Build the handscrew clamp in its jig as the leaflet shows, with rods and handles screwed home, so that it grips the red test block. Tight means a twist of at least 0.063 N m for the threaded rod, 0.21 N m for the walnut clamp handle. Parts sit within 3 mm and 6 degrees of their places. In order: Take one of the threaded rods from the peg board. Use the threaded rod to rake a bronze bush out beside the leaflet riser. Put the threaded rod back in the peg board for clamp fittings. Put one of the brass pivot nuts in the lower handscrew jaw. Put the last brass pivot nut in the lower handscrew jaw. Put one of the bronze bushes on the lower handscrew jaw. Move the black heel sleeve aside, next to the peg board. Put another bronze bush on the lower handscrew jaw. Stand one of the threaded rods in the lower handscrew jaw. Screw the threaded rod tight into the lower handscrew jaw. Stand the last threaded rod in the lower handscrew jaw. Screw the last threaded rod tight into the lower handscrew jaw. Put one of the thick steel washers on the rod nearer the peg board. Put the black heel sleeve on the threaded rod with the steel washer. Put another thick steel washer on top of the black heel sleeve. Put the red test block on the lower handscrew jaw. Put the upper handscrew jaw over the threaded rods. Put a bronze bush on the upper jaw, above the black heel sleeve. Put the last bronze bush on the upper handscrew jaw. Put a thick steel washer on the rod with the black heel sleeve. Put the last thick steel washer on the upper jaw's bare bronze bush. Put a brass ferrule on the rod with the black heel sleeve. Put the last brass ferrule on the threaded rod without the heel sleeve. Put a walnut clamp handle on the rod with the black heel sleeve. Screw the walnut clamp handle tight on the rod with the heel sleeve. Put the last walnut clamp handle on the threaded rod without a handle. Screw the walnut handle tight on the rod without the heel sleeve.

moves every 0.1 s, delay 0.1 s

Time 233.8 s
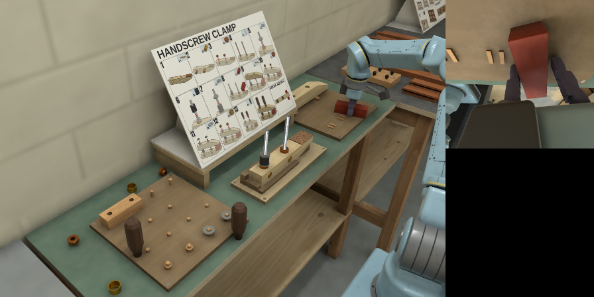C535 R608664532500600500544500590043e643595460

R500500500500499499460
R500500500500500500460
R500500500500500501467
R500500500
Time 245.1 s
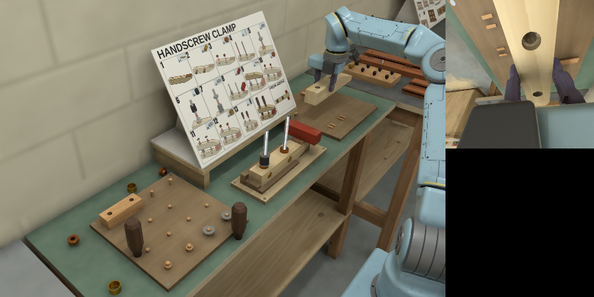C535 R590642531500600501424499565039e633594464

R503481469
R492483470
R480484470e495486483
R470484469e490488487
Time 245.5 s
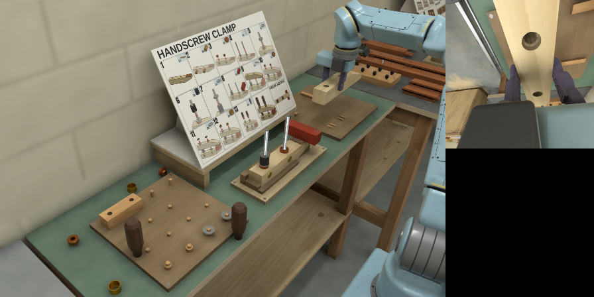C535 R590634517500600501424499565039e637585451

R464486470500500499500
R462486470
R460486470
R461485470
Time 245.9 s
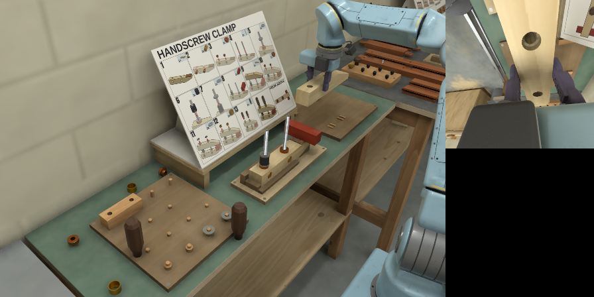C535 R574628504500600500424500565039e631580446

R463487470e483493493
R464488468e485494494
R466489466
R467490462
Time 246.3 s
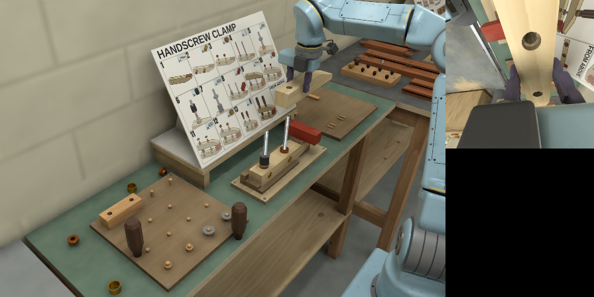C535 R557622491500600500424500565039e623576442

R469492460
R473494459500501500500
R476497461e490494487
R481500469
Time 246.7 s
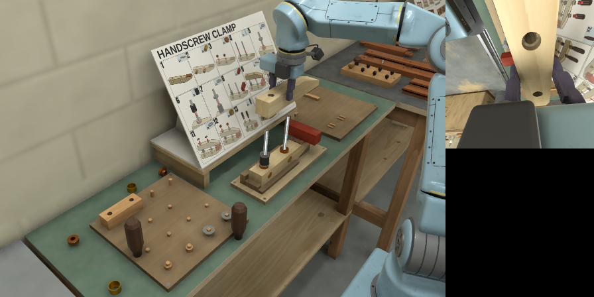C535 R542619471500600500425500566039e615572434

R489501483
hold
hold
hold
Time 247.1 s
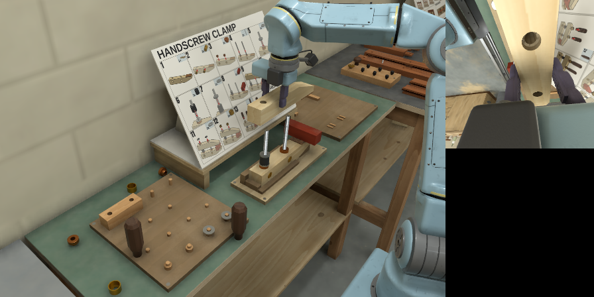C535 R539619467500600500425500566039e614571433

R502500490
R504501480
R504501475
R504501479
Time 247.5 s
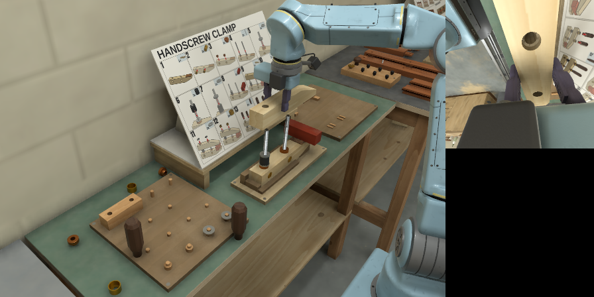C535 R540620461500600500425500566039e615570429

R503503487
R501505496
R499508500
R500509500
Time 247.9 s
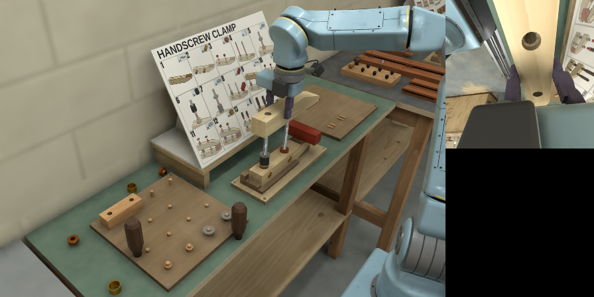C535 R541622456500600500425500566039e616568424

R500506500
hold
hold
hold
R501508500
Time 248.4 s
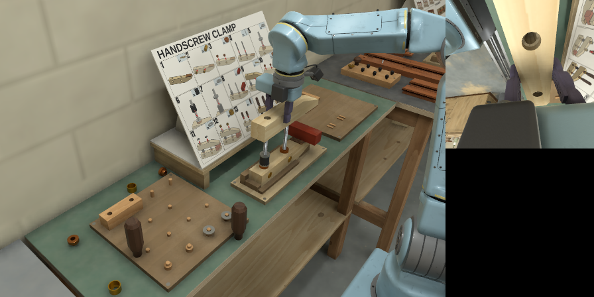C535 R541624456500600500425500566039e616568425

R501517500
R500521501e502504510
R500521500
R500521500
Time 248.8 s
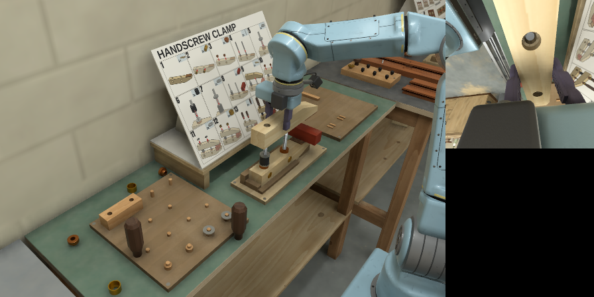C535 R541631456500600500425500566039e617570429

R500519500
R500513500
R501507500
R500505500
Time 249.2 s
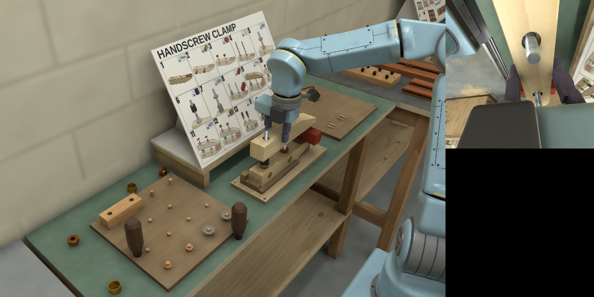C535 R541638456500600500425500566039e617571431

R500504501
R500504500
hold
hold
R500505501499500500514
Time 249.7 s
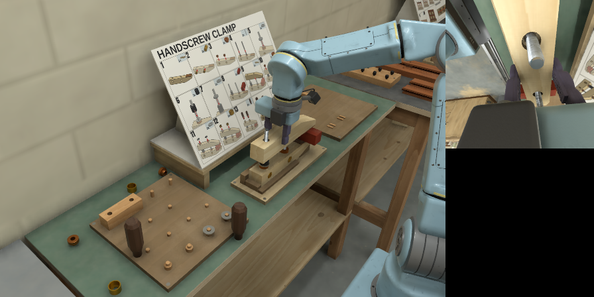C535 R541639456499600500425499566039e617571431

R500505501499500500506
hold
hold
R501499499500500499505
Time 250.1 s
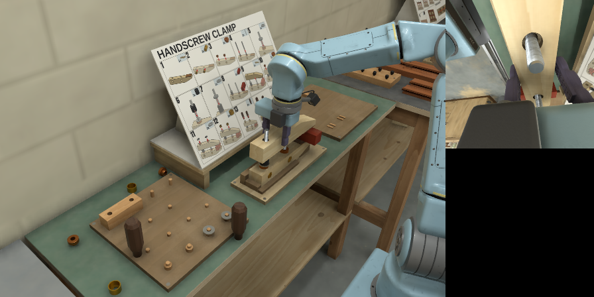C535 R541641456499600500425500566046e617571432

R502499498
R501490498
R501472499
R500459500
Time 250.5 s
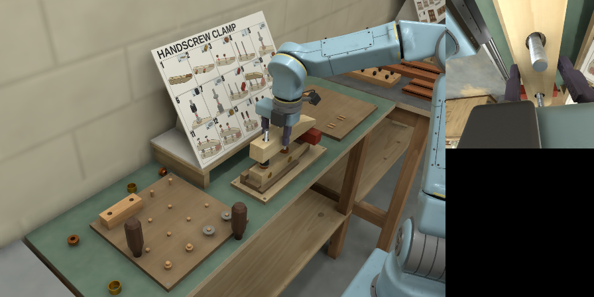C535 R542639456500600500425500566050e617570430

R499455500
R499465500
R500483500
hold
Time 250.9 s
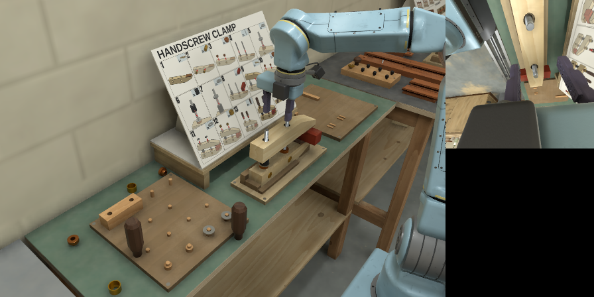C535 R542621456500600500425500566050e617568424

hold
hold
B500504500
B500515500
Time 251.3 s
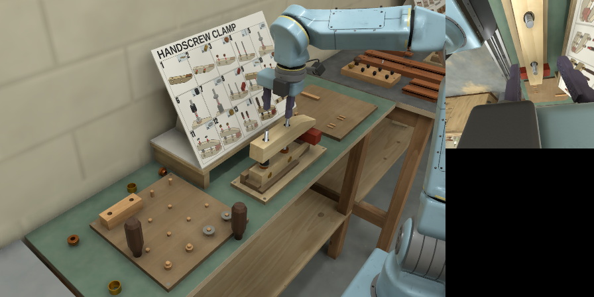C535 R541620456500600500425500566050e616568423

B500529500
B500542501
B500550501
R500500499 B500554501
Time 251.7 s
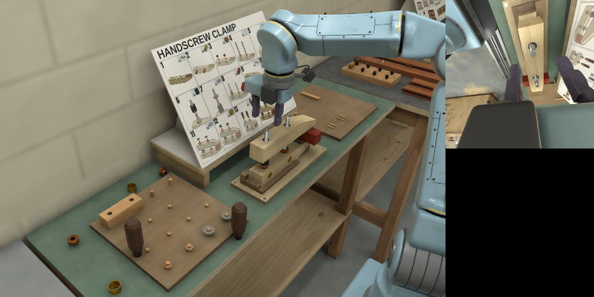C535 R530620443500600500425500566050e605568411

B500554501
B501548500
B501536500
B500522500
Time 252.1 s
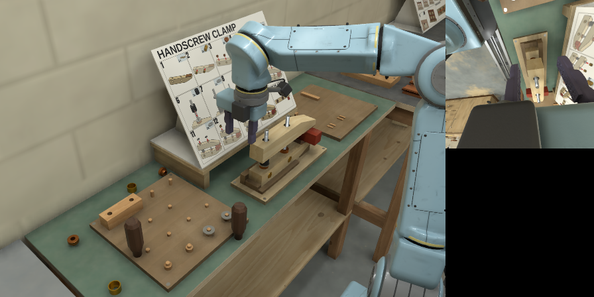C535 R517620428500600500425500566050e593568397

hold
hold
hold
hold
